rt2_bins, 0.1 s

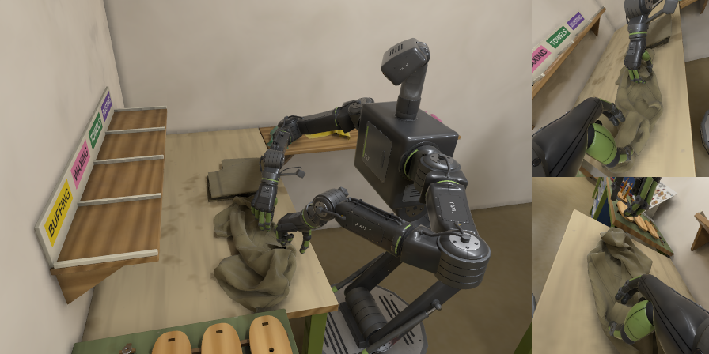R 429 -57 33, 0 0 -100, 50 86 0, 39, tips 15 20 124, 24 74 125, 6 73 125, -10 40 67, -22 39 59. L 408 177 133, 0 0 -100, -63 77 0, 43, tips 15 -18 125, 24 -76 126, 6 -76 125, -10 -40 66, -22 -39 60. Base. Camera 659 944 844, -18 -83 -52, -98 21 1

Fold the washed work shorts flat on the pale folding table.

0 129 128 127 128 128 127 171 128 129 128 128 127 128 128 127 128 128 128 128 128 128 128 128 128 128 128 128 128 140 128 128 128 128 128 128 128 128 128 128 128 128 128 128 128 128 128 128
